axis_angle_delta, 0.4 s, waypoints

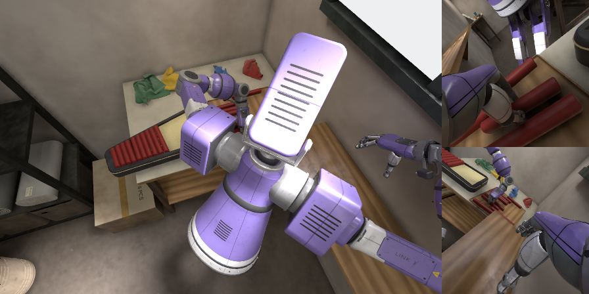R 331 -270 372, 0 0 -100, 47 88 0, 96, tips 15 -12 123, 21 106 124, 4 106 125, -13 107 122. L 382 254 32, 0 0 -100, 63 77 0, 11, tips 15 -27 124, 15 -63 126, 7 -44 66, -10 -41 57. Base. Camera -229 -63 1006, 41 30 -86, 60 -80 0

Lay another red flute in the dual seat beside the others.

right position: 0.0 0.0 0.0
left position: 0.0 -0.1 3.7; gripper: 0.0; thumb: 0.1 -0.9 -0.2; index: 0.1 0.9 -0.2; middle: 0.0 0.0 -0.3; ring: 0.0 0.0 0.0
base: 0.0 0.0 0.0
